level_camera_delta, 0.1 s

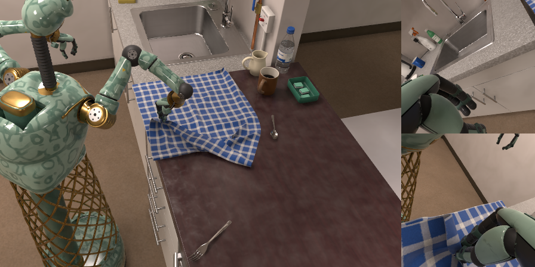R -83 1138 1169, -3 99 -10, -69 5 72, 0, tips 12 35 105, 17 43 106, 4 35 104. L -482 1070 1459, 0 100 0, -62 0 -78, 22, tips 13 -22 105, 18 -57 106, 4 -57 106. Camera 1173, 4 72 69, 100 -5 0

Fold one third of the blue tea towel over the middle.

R498504503t503520491i499484493m500497498 L500500500500500500501t500500500m500501499
